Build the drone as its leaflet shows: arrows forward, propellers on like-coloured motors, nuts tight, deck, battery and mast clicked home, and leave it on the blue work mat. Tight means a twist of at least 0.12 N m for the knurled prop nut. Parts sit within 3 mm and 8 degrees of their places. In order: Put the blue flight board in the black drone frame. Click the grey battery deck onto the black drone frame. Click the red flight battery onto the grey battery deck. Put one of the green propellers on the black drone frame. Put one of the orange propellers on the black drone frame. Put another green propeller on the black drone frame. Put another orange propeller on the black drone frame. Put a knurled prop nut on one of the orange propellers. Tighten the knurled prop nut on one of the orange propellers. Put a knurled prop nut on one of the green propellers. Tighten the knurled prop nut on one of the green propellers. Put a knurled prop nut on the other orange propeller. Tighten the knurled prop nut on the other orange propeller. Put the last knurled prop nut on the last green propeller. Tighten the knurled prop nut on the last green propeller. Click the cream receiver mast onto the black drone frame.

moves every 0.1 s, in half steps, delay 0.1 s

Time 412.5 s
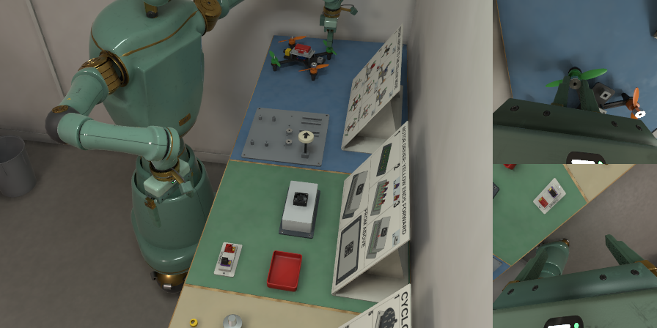C543 R441732462500600501441501420110e377686494 L569766715501600497472497404021e501701728

L500502500500598500500
L500502500500598500500
L500502500500600500500
L500502500500600500500
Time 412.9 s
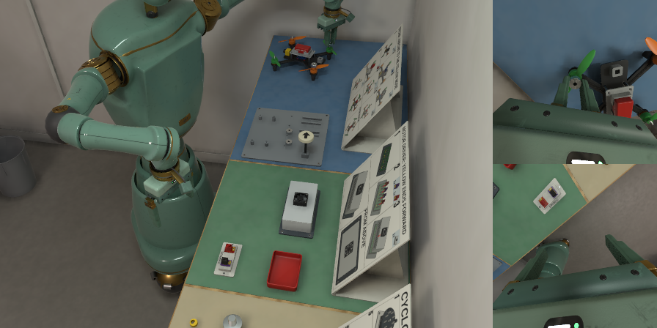C543 R441732462500600501441501420110e377686494 L571766717498600497410497455021e501701728

L500502500500600500500
L500502500500598500500
L500502500500598500500
L500502500500598500500
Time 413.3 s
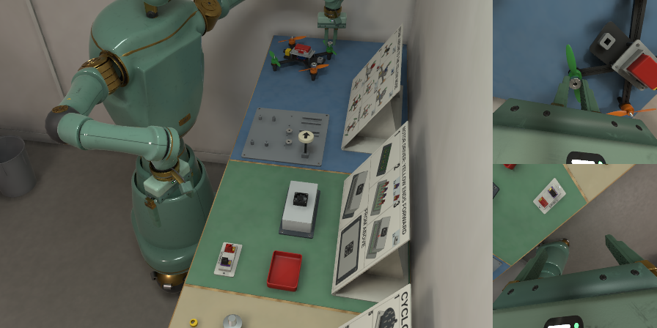C543 R440732462500600501441501420110e377686494 L572766717497600499404497527021e501701727

L500502500500600500500
L498502499500600500500
L498502499500598500500
L498502499500598500500
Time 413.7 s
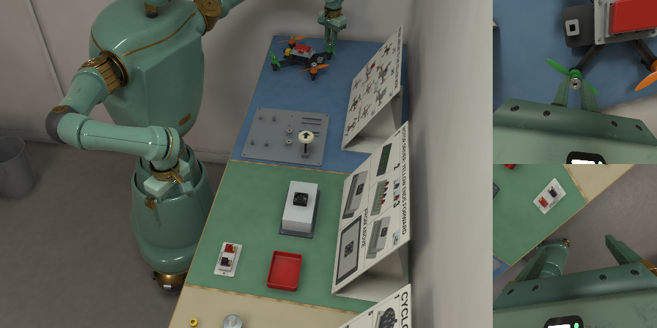C543 R441732462500600501441501420110e377686494 L574766716497600501439497580021e501701727

L498502499500600500500
L498502499500598500500
L498502499500598500500
L498502499500594500500
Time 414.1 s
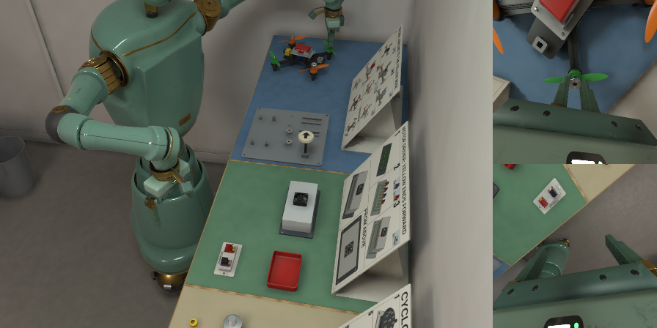C543 R441732462500600501441501420110e377686494 L574767713499600503517497598021e501701727

L498502499500558500500
L498502499500522500500
hold
hold
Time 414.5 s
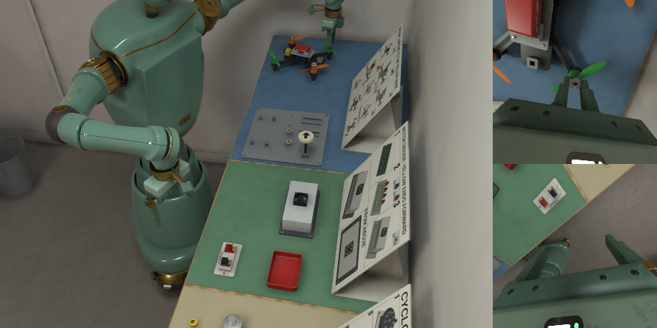C543 R441732462500600501441501420110e377686494 L574767713500600504542497591021e501701727

L497502501500500500514
L497502501500500500509
hold
L500498500
L500498500500492500500
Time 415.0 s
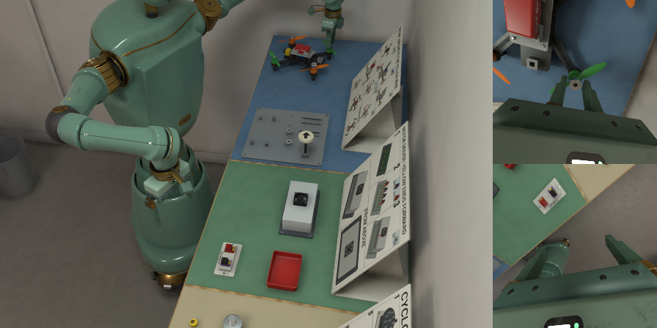C543 R441732462500600501441501420110e377686494 L574767713500600504542497591030e501701727

L499498502500478500500
L499500502500452500500
L499500502500422500500
L498500499500404500500
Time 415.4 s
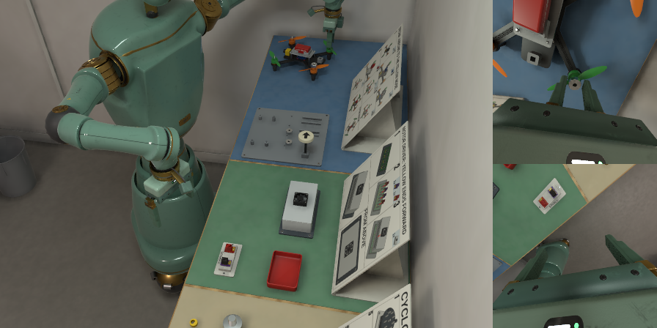C543 R441732462500600501441501420110e377686494 L574767714499600503517497599030e501701727

L498498499500400500500
L499498502500400500500
L499498502500398500500
L500500500500398500500
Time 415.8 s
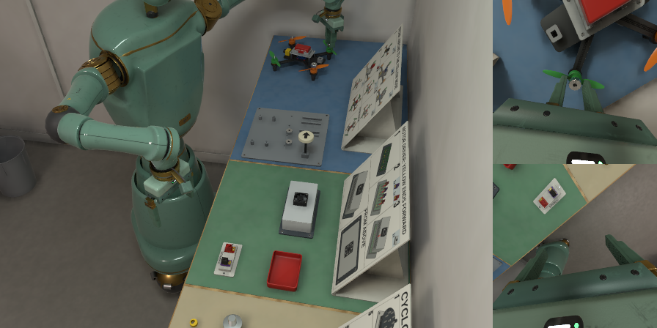C543 R441732462500600501441501420110e377686494 L574767715497600502445497583030e501701727

L500500500500398500500
L500500500500398500500
L497498501500398500500
L498498499500398500500
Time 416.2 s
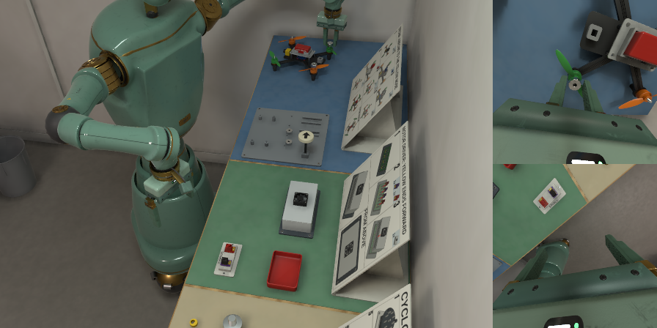C543 R441732462500600501441501420110e377686494 L572767716497600499402497521030e501701727

L500500500500400500500
L500500500500398500500
L500498500500398500500
L499498502500398500500
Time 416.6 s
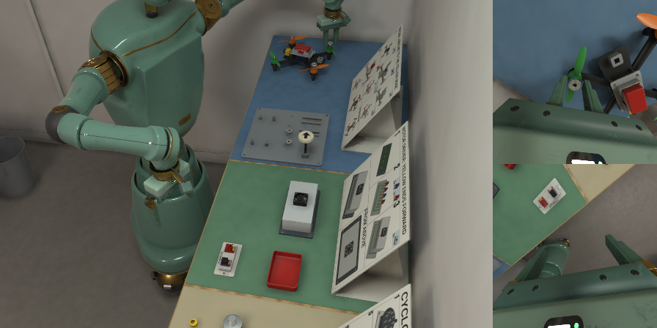C543 R441732462500600501441501420110e377686494 L571767716499600497415497448030e501700727

L497500501500400500500
L498500499500400500500
L500500500500398500500
L499498502500398500500
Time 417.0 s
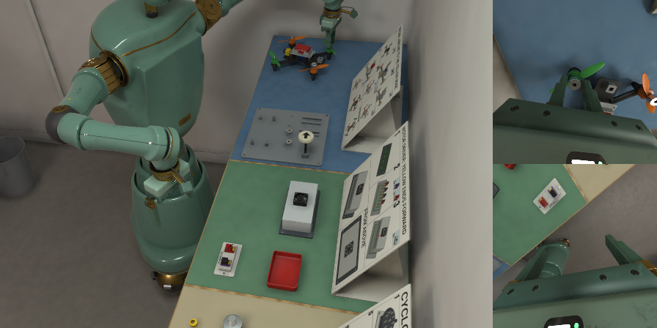C543 R441732462500600501441501420110e377686494 L569767715501600497474497403030e501700727

L499498502500398500500
L500500500500398500500
L500500500500398500500
L500500500498398499500
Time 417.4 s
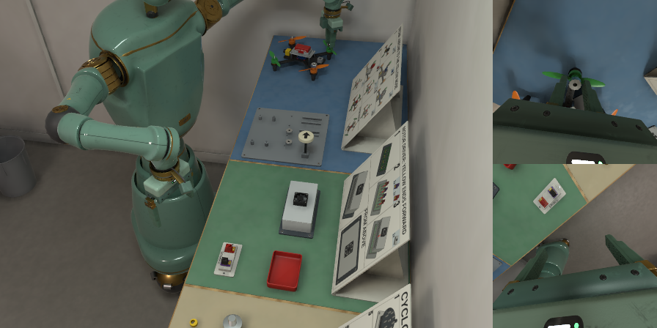C543 R441732462500600501441501420110e377686494 L569767713503600499549498413030e501700727

L500498500498398499500
L498498499500398500500
L498500499500398500500
Re498500499 L500500500500398500500e499506502
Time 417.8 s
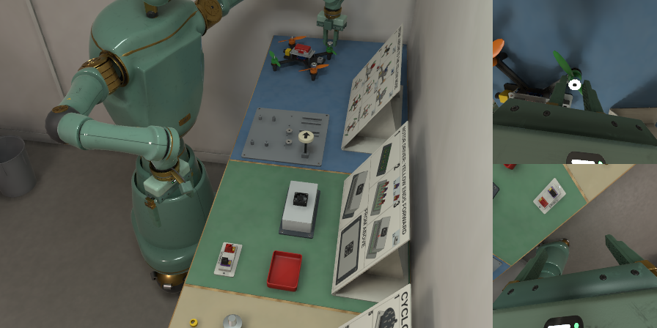C543 R441732462500600501441501420110e377686494 L570767712503600501592497462030e501700727

L499498502500398500500
L500498500500422500500
L499500502500462500500
hold
